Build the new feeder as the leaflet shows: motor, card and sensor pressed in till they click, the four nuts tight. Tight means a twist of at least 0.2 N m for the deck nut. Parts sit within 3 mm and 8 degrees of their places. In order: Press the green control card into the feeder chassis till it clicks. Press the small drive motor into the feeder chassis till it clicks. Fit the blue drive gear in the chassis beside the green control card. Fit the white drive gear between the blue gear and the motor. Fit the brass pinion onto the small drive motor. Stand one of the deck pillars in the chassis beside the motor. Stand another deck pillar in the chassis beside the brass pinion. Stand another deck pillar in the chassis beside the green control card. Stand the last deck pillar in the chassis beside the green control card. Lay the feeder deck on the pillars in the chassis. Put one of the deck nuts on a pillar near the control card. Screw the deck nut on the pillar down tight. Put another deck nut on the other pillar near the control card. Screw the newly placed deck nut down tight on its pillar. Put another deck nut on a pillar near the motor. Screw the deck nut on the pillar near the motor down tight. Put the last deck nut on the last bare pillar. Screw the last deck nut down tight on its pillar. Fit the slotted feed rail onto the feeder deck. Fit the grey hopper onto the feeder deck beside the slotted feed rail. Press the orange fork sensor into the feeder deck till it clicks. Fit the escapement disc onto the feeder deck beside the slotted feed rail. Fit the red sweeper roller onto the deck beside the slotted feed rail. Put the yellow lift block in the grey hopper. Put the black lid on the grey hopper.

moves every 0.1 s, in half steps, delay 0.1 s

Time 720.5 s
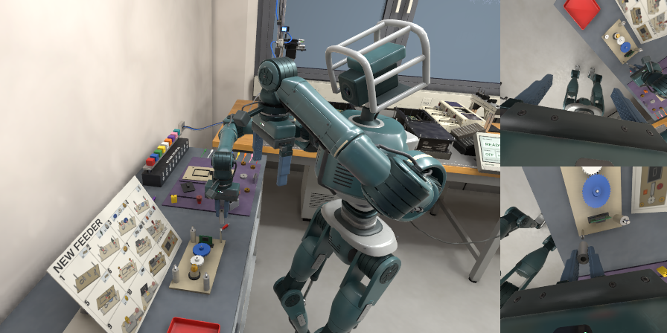C528 R486674472501600500401501515018e493618548 L520588406500600501461499592110e565568361

R498504492
R499502496
hold
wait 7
R498502500
R498504498
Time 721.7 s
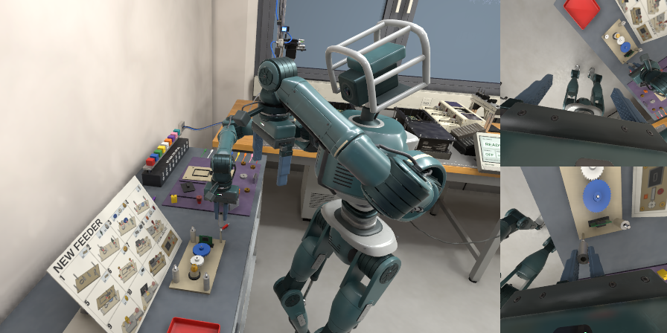C528 R485675470501600500401501515018e492619546 L520588406500600501461499592110e565568361

R500506498
R502506498
R502506498
R502506498
R500506500
